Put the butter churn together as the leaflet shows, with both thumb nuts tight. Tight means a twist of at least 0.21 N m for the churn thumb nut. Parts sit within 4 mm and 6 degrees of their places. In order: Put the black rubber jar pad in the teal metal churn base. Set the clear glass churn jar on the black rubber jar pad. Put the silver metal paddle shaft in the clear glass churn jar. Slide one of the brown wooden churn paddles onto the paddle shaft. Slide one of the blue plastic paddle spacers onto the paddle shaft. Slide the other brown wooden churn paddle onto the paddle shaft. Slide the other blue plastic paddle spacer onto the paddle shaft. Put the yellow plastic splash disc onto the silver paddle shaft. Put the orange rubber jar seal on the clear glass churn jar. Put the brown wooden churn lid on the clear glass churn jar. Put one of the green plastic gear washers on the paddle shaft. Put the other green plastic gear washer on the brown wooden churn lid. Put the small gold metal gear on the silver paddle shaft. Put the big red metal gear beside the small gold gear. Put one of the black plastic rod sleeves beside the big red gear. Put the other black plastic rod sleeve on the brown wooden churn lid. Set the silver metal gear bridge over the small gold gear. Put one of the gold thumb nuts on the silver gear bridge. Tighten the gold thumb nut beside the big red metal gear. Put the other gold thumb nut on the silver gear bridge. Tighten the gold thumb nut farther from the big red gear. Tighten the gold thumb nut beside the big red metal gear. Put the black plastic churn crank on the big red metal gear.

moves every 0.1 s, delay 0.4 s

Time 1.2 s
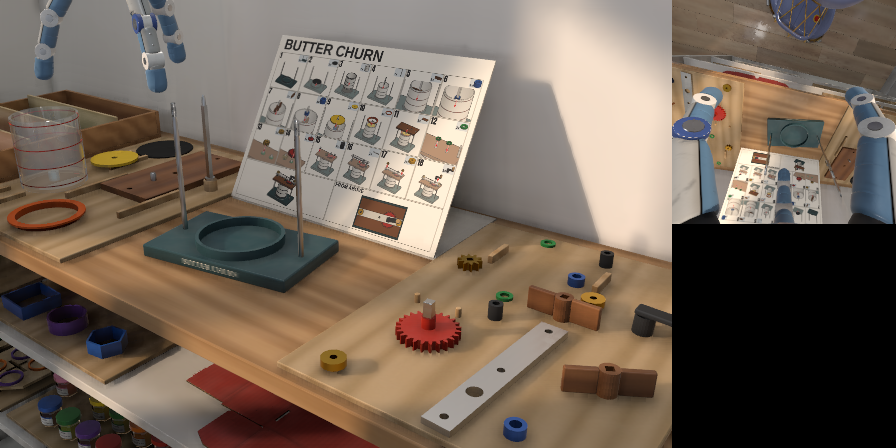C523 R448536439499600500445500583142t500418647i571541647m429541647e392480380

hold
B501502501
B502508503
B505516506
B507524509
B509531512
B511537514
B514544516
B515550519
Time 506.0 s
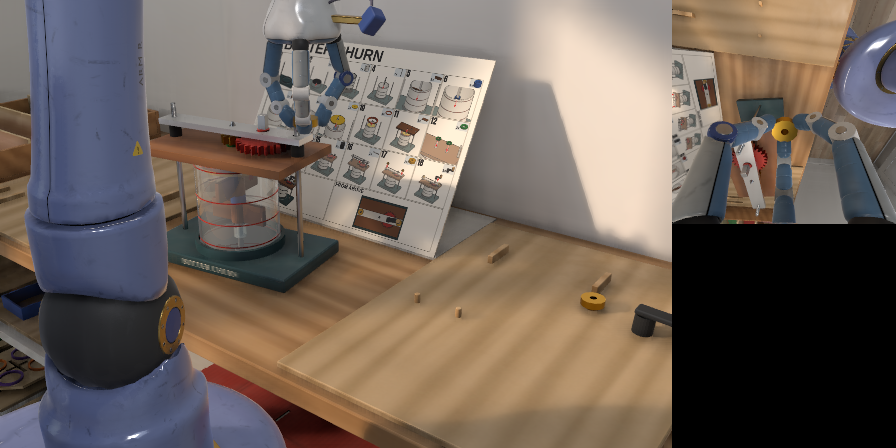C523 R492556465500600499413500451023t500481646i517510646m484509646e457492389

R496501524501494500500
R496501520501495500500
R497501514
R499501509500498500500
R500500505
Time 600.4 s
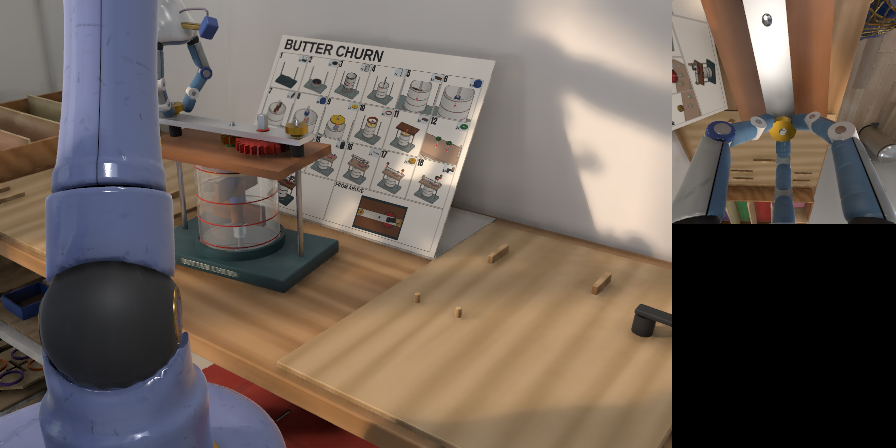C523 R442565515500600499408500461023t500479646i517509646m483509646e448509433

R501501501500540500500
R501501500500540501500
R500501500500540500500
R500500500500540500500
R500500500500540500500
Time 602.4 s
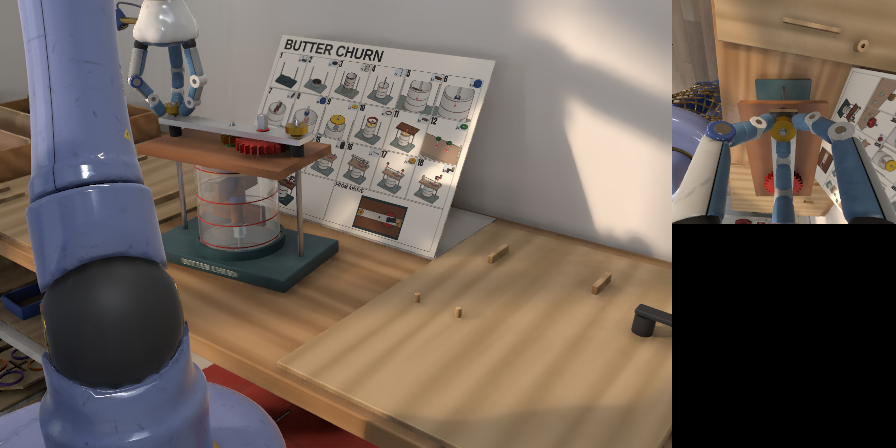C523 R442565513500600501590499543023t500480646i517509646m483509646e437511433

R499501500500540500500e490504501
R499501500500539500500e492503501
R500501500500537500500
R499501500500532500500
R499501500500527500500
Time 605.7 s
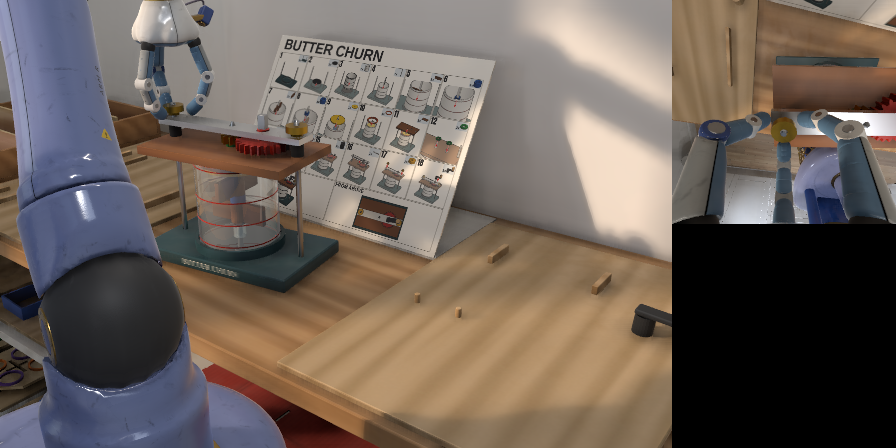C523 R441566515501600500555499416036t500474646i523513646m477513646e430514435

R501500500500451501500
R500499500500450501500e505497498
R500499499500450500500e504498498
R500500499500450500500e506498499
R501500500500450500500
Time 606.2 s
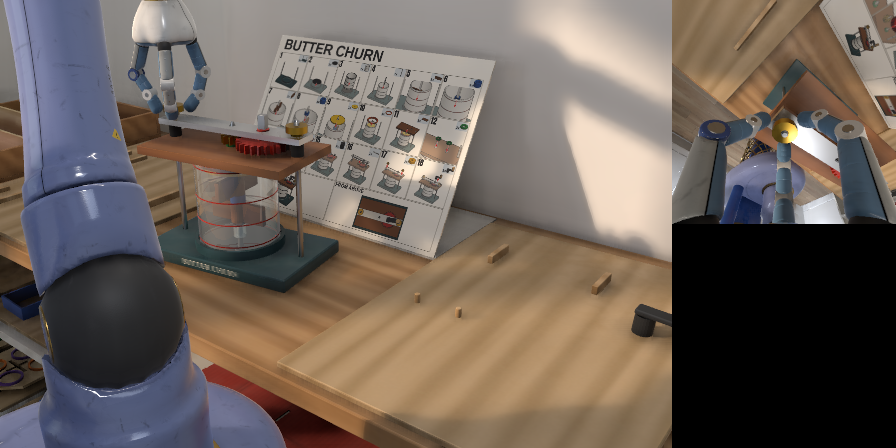C523 R441565514501600500596499472036t500474646i523513646m477513646e434513434

R500500500500450500500
R499499500500450500500
R500499500500450500500
R501500500500450500500
R500500500500450500500
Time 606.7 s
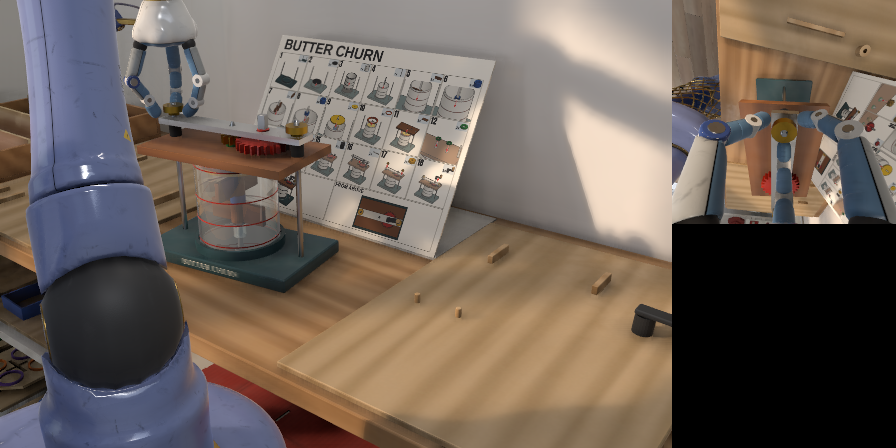C523 R441565513500600501584500554036t500474646i523513646m477513646e437511433

R499499500500450500500
R500499500500450500500
R501500500499451500500
R500500500499451500500e503500501
R500500500500450500500e503500500
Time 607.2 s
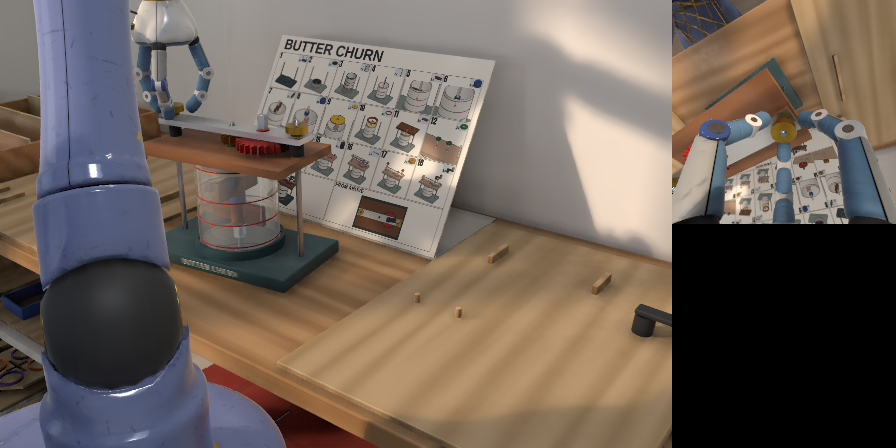C523 R442565513500600501495499600036t500474646i523513646m477513646e441510433

R500500499500450500500e505499500
R501500500500450500500e506500500
R500500500500450500500
R500500500500450500500
R500499500500450500500
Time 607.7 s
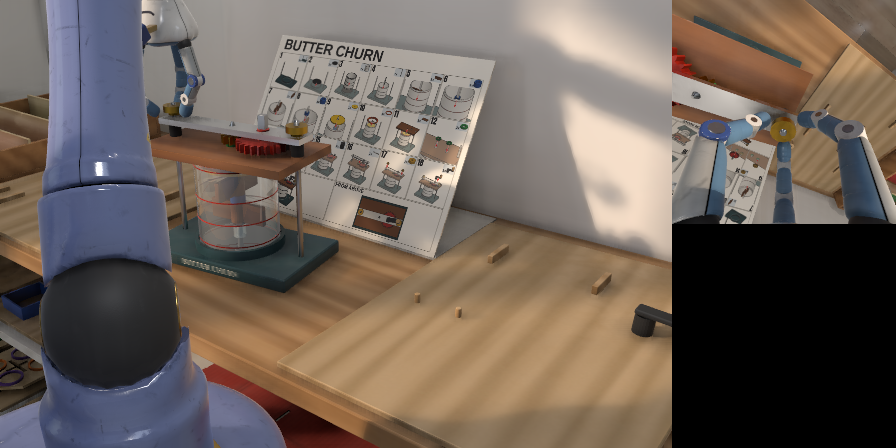C523 R443565514499600500416500555036t500474646i523513646m477513646e444510433

R500500500500450500500
R500500499500452500500
R500500499500455500500
R500500500500461500500
R500500500500468500500
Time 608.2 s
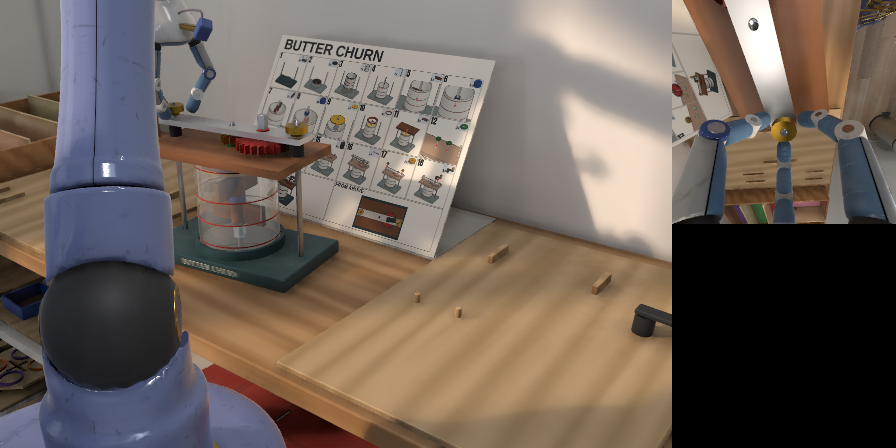C523 R443565515500600499407500464036t500474646i523513646m477513646e448510434

R501499500500476500500
R500499500500483500500
R500500500500491500500
hold
hold
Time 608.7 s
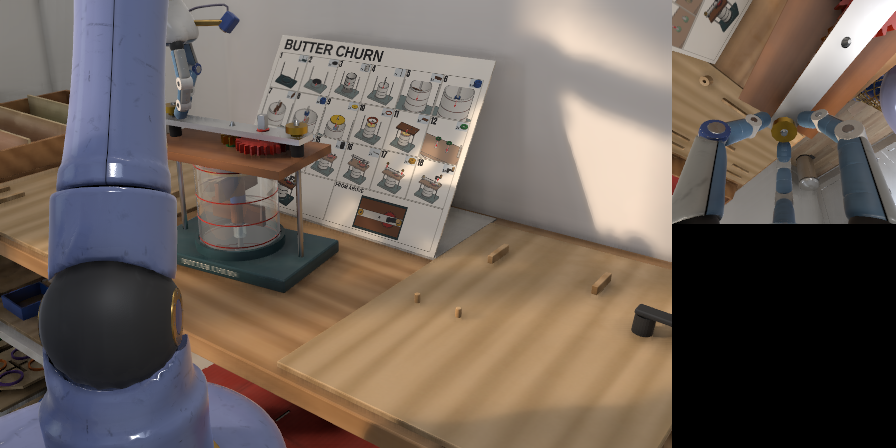C523 R442565515501600499460499408036t500474646i523513646m477513646e451510434

hold
Rt500502500i498499500m501499500
Rt500504500i496498500m503498500
hold
Rt500504500i496498500m503498500
Rt500504500i496498500m503498500
Rt500504500i496498500m503498500
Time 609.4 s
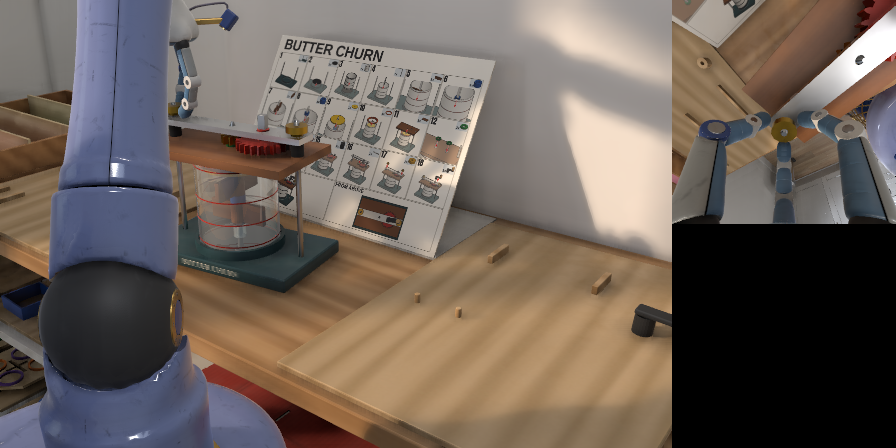C523 R442565515501600499475499403036t500474646i523513646m477513646e452510434

Rt500499500i501500500m503498500
Rt500501500i497498499m501499500
Rt500505498i493496497m505497498
Rt500507498i491495496m507496497
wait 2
R500500500500505500500
R500500500500512500500
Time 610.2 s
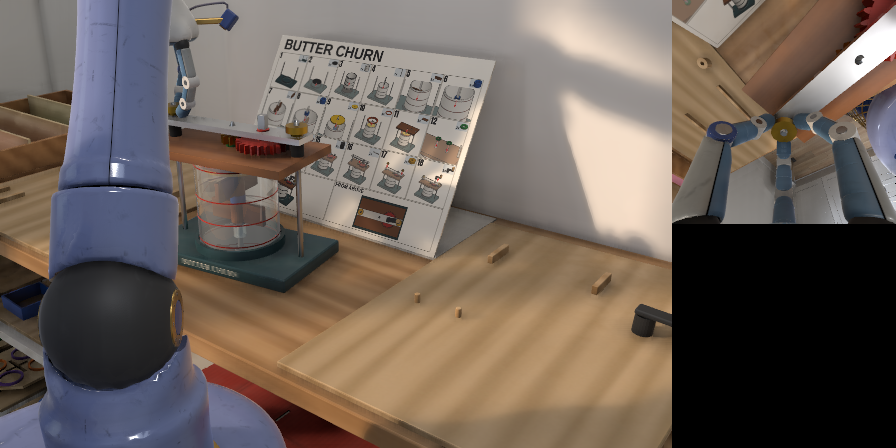C523 R442565515501600499475499403024t500480646i518510647m482510646e452510434

R500500500500519500500m506496497
R500500500500525500500
R500500500500532500500e493499499
R500500500500537500500e492499499
R500500500500539500500t500507497i491495496m507494496e494500499
R500500500500540500500t500508496i490494495m508494495
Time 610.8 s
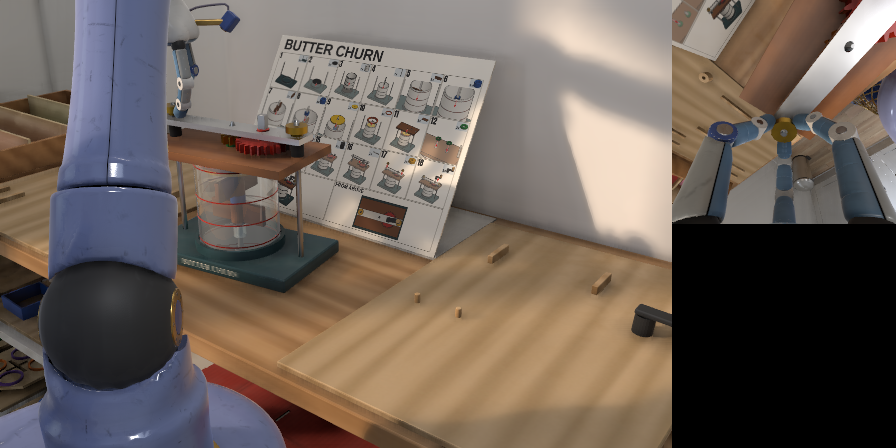C523 R442565515501600499454499411024t500480647i518510646m482511646e452510434

R500500500500541500500i489494495m509493495
R500500500500541500500
R500499500500541500500m508493496
R500499500500541500500
R500500500500541500500
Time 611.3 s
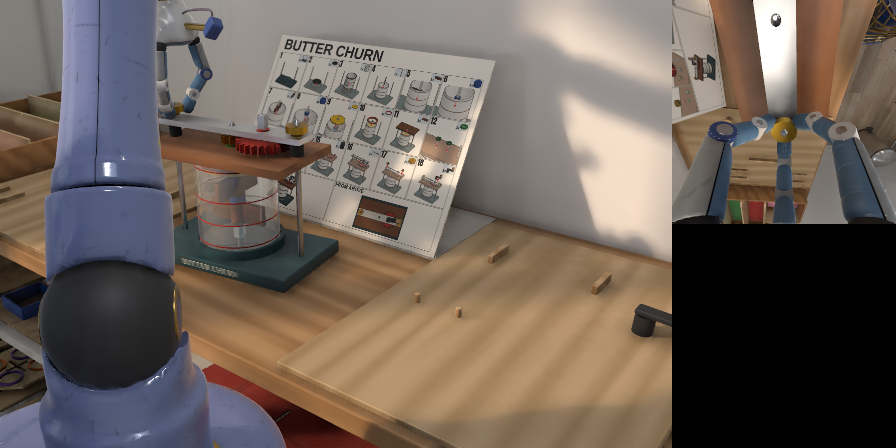C523 R443565515500600499407500463024t500480646i518510646m483510646e448509433

R500500499500541500500
R500499500500541500500
R500499500500541500500
R500500500500541500500e492501499
R500500500500540500500e491501499
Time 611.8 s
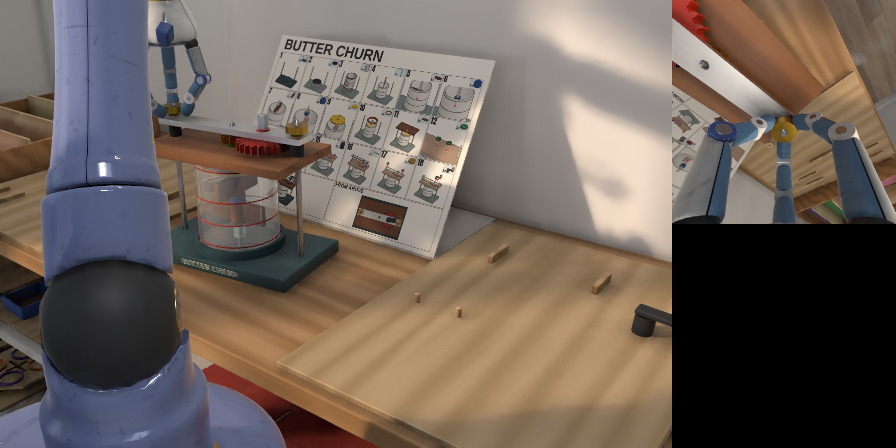C523 R443566514499600499408500539024t500480646i517510646m483510646e446510433

R500499500500540500500
R500499500500541500500
R500499499500541500500
R500499499500541500500
R500500500500541500500i491493496
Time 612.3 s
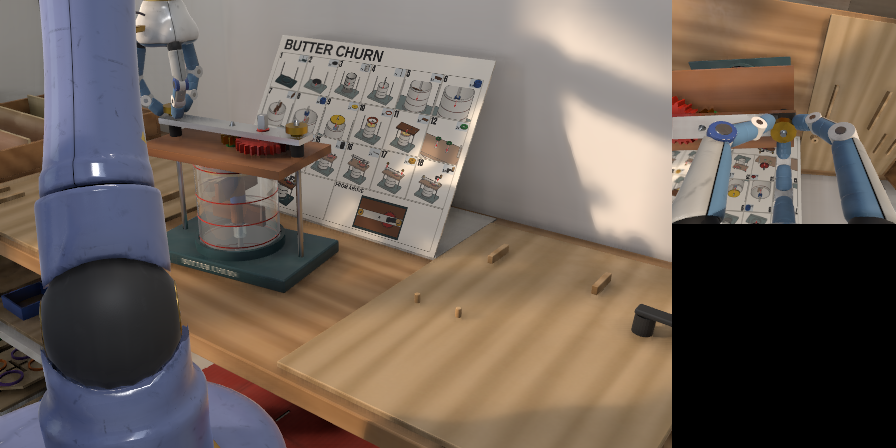C523 R443566513499600500461500592024t500480646i517510646m482510646e442510433

R500500500500541500500
R500500499500541500500
R500500499500541500500
R500500500500541500500
R499500500500541500500e491503500
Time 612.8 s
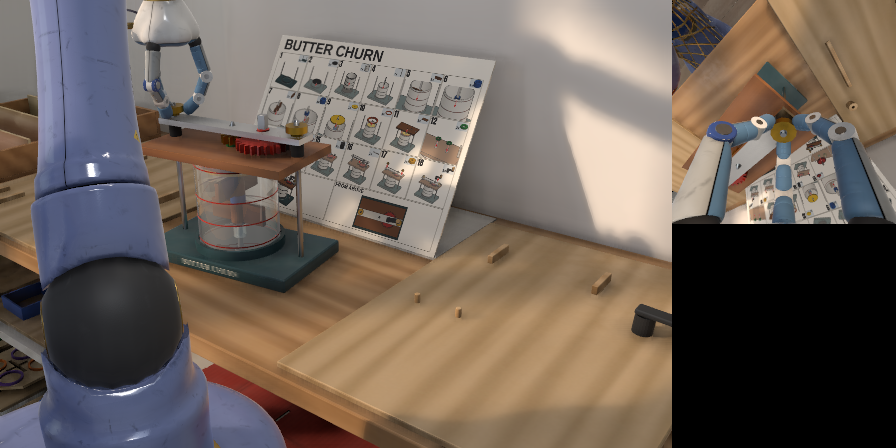C523 R442566513499600500529500596024t500480646i517510646m482510646e440511433

R499500500500540500500
R499500500500540500500
R499500500500541500500
R499500500500541499500
R499500500500541500500
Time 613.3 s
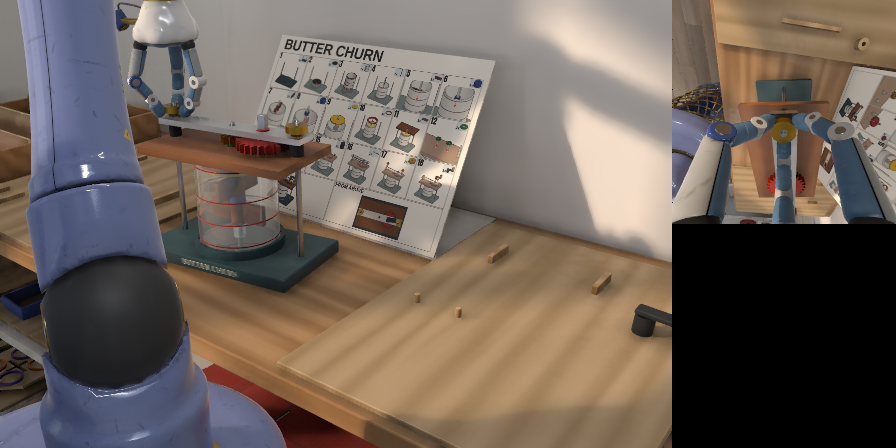C523 R441566514500600501591500541024t500480646i517510647m482510646e437511434

R499500500500541500500
R499500500500540500500
R499500500500538500500
R500500500500534500500
R500500500500528500500i490493495m507492496e493504502
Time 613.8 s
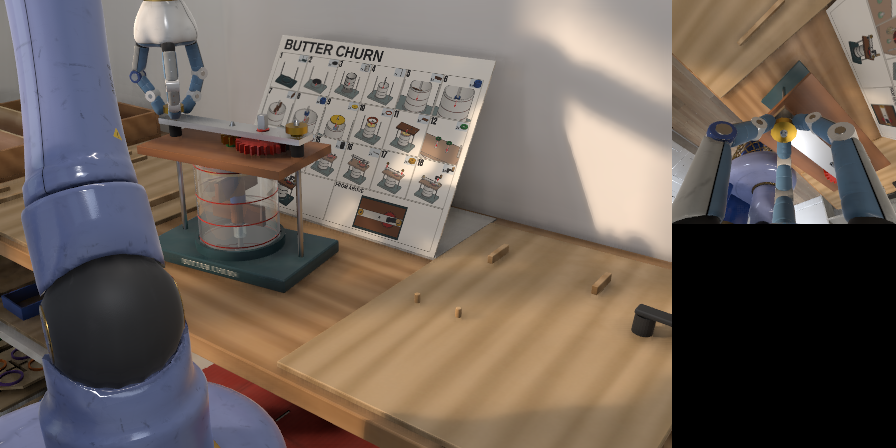C523 R441566514500600500594500465024t500480646i517510647m483510646e434513434

R499500500500521500500
R499500501500515500500t500507497i491494495m506493496
R499500501500508500500t500508497i490493495m508492496
hold
hold
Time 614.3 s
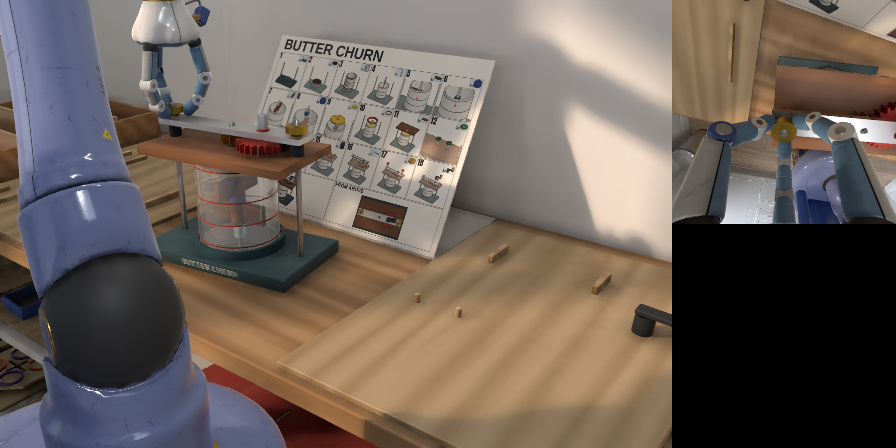C523 R441566515501600500555500417024t500480646i517510647m482510646e430514434

R500500500t500506498i493494496m506494497
Rt500502499i497498499m502498499
Rt500499500i501500500m499500500
Ri501501500m499501500
Rt500498500i501501500m498501500
Rt500498500i502501500m498501500
Rt500496500i503502500m496502500
Rm498501500
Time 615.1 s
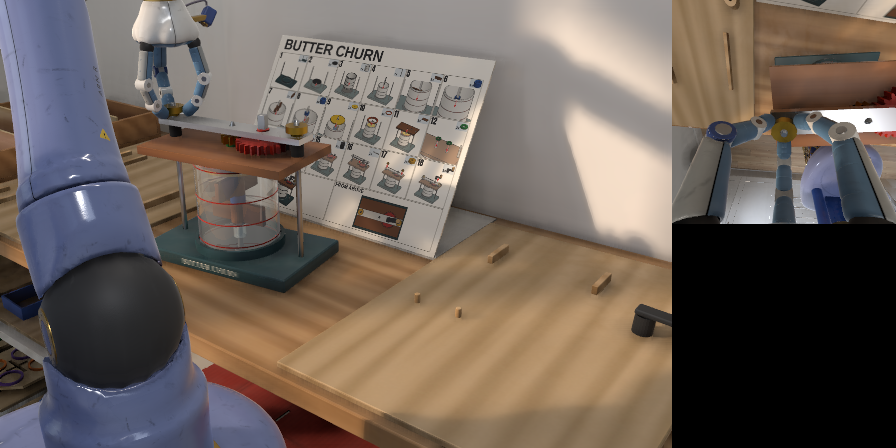C523 R441566515501600500546500411027t500479646i519511647m481511646e430515435

Ri503501500
Rt500499500m499500500
Rt500499500
hold
Rt500499500
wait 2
R500499500500494500500
R500499500500487500500
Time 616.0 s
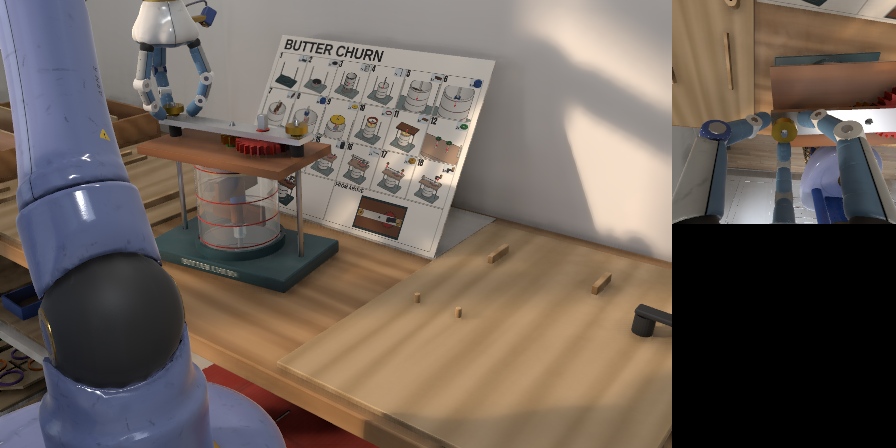C523 R441566515501600500546500411036t500474646i523513647m478513646e430515435

R500500500500479500500
R500500500500472500500
R500499500500464500500
R500499500500457500500
R500500499500453500500
R501500499500451500500
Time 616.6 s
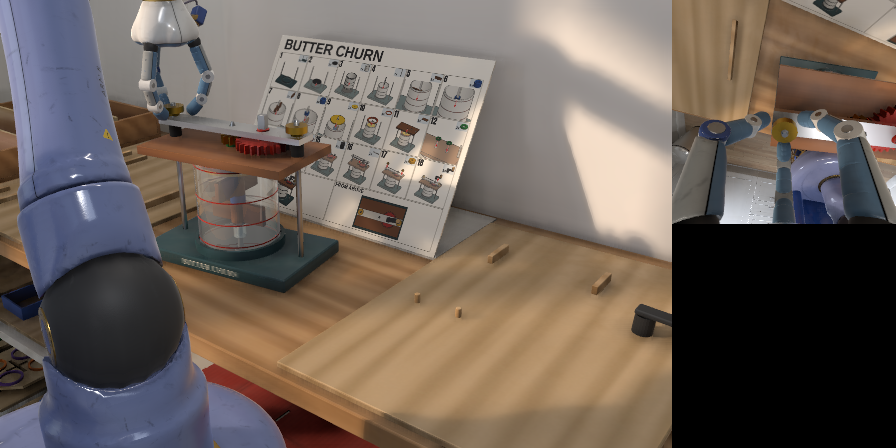C523 R441566515501600500566499425036t500474646i523513647m478513646e431514435

R501499500500450500500
R500499500500450500500
R500500500500450500500e505499500
R500500500500450501500e504499500
R500500500500450501500
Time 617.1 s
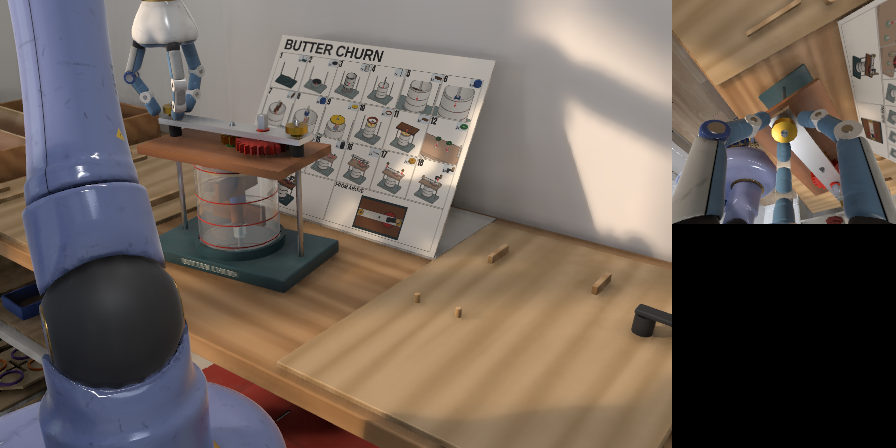C523 R441566514501600501600499491036t500474646i523513647m477513646e434512434

R500499500500450500500
R500499500500450500500
R500500500500450500500
R500500500500451500500
R500500500500451500500
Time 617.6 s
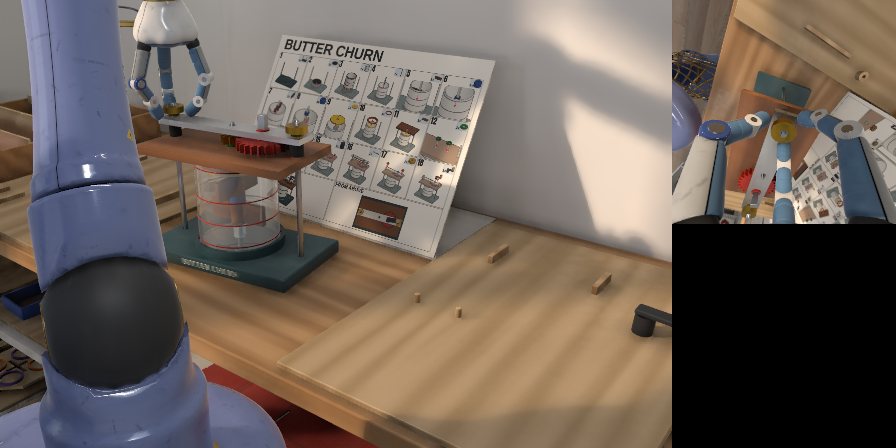C523 R442566513499600501558499582036t500474646i523513647m477513646e438511433

R500500500500450500500
R501500500500450500500
R500499499500450500500
R500499500500450500500
R500500500500450500500e503500501
